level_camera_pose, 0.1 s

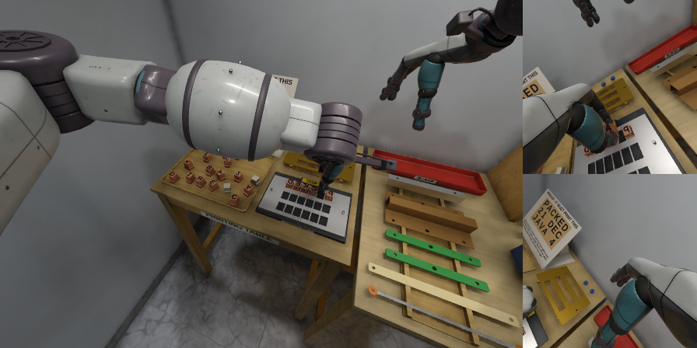R 343 239 460, 0 100 0, -5 0 100, 119, tips 21 -14 152, 30 130 154, 6 130 155. L 173 414 374, 0 100 -1, -32 0 -95, 4, tips 21 -41 153, 24 -76 155, 9 -56 79. Base. Head -3 46. Camera 496, 0 72 70, 100 0 0
R586560365500600500495500600119t500500500i500500500m500500500 L543604343500600499468500405004t500500500i500500500m500500500 B500500500 E500500

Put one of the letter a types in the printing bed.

L544605343500600500468500405000t501488497i502513496
